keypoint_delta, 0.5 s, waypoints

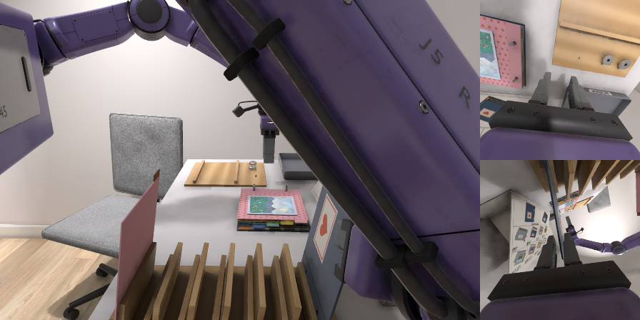R 126 183 301, -4 34 94, -98 -18 2, 18. L 81 262 867, 0 100 0, 3 0 100, 36. Base. Camera 348, 0 30 95, 100 0 0

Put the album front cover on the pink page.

R500502503483496500518502499 L500500500 B500500500
